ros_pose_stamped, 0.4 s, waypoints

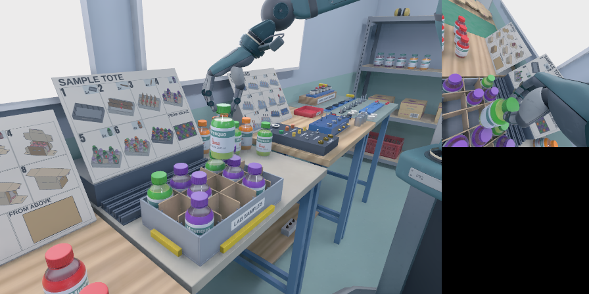R 592 -283 261, 0 0 -100, 87 -49 0, 28, tips 15 24 124, 22 68 126, 4 67 125. Base. Camera 888 293 412, -42 -83 -37, -90 44 3
pose: {position: {x: 0.5915, y: -0.2829, z: 0.2611}, orientation: {x: -0.864, y: -0.503, z: 0.000, w: 0.001}}
gripper: {position: 0.0280}
thumb: {thumb_x: 0.0152, thumb_y: 0.0243, thumb_z: 0.1244}
index: {index_x: 0.0220, index_y: 0.0678, index_z: 0.1256}
middle: {middle_x: 0.0044, middle_y: 0.0668, middle_z: 0.1253}
base: {forward: 0.0000, left: 0.0000, turn_left: 0.000}

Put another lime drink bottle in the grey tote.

pose: {position: {x: 0.6101, y: -0.2646, z: 0.2301}, orientation: {x: -0.863, y: -0.506, z: -0.003, w: 0.001}}
gripper: {position: 0.0142}
thumb: {thumb_x: 0.0169, thumb_y: 0.0450, thumb_z: 0.1190}
index: {index_x: 0.0208, index_y: 0.0531, index_z: 0.1215}
middle: {middle_x: 0.0048, middle_y: 0.0609, middle_z: 0.1229}
